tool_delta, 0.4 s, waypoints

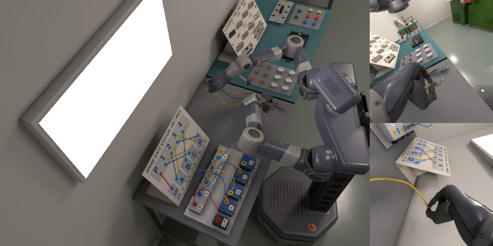R -7 1444 1172, -60 76 25, -57 -18 -81, 0, tips 15 37 124, 16 58 125, 7 44 66, -10 42 58, -22 41 53. L 307 1552 1095, 24 97 -5, -46 7 -89, 0, tips 17 -35 107, 19 -55 108, 7 -45 63, -10 -43 56, -22 -42 51. Base. Camera 1633, -9 83 55, 99 11 0

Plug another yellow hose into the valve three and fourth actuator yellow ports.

R545549473499518516500t500504499i500496499m500500500r500500500l500500500 L510550457505471522500t502488493i502510494m500501501r500500500l501500500 B500500500
